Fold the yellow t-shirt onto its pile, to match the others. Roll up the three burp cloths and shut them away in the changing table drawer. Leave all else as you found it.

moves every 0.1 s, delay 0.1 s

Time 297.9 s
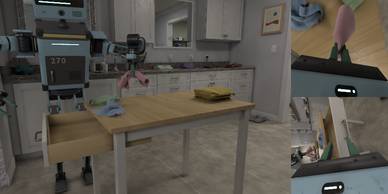C511 R343559473586547481450582473044e249480514 L479525547498600493527507596010e488492623

L460497481500487500500e494494475
L458498480500487500500e492494472
L457498479500487500500e490496469
L458500480500487501500e489493470
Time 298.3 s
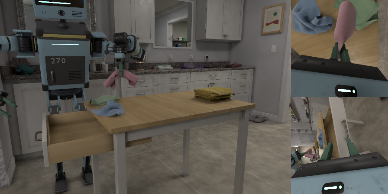C511 R343559473586547481450582472044e249480514 L461524538500600493507507599008e485490610

L460499480500488501496e487494471
L461499480499488501500e484499470
L460502481500489502500e482504470
L458500480500489503500e479504470
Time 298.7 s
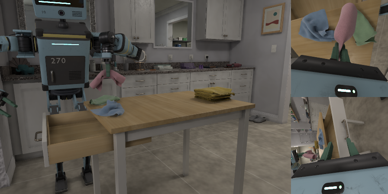C511 R343560473586547481450582473044e249480514 L443524529500600493489507599007e478489597

L457500480500488504500e477504470
L456501480500488503500e475504471
L456502480500489503500e473503472
L458501481499489503500
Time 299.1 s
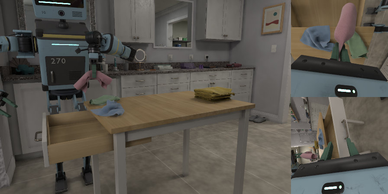C511 R343559473586547481450582473044e249480514 L424525520497600493472505596007e467490584

L461502483500490503500
L464503484500491502500
L468503485500492502500
L474504489500494502500
